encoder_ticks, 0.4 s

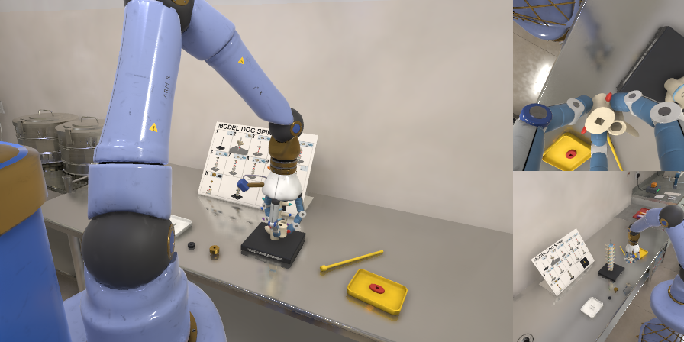R joints -10 23 -48 121 24 45 -35, 385 -193 137, 1 0 -100, 95 -30 1, 24, tips 0 -15 147, 19 11 146, -19 12 146. Torso joints 530. Base. Camera -270 -190 525, 93 8 -35, 10 -99 4
1930,2309,1503,3426,2320,2563,1653,24,0,-15,147,19,11,146,-19,12,146,530,0,0,2048

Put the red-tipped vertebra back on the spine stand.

1874,2235,1457,3343,2225,2695,1742,9,0,-5,142,7,3,140,-7,4,141,530,0,0,2048
